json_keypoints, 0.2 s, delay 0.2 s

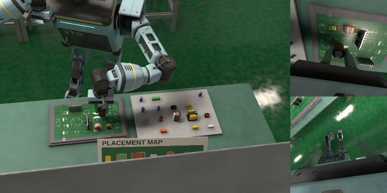R 270 -130 1149, 0 0 -100, 0 -100 0, 110. L 506 209 936, 0 1 -100, 25 -97 -1, 34. Base. Camera 1500 529 2267, -64 -8 -76, -19 98 6
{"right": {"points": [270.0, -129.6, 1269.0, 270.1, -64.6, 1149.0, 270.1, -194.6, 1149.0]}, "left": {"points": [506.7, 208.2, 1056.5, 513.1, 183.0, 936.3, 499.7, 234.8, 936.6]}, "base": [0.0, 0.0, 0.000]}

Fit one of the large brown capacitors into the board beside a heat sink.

{"right": {"points": [269.3, -129.2, 1269.2, 269.4, -64.1, 1149.2, 269.5, -194.1, 1149.1]}, "left": {"points": [520.5, 186.7, 1039.1, 527.7, 166.1, 919.1, 512.8, 207.0, 919.1]}, "base": [-0.2, 0.2, 0.000]}
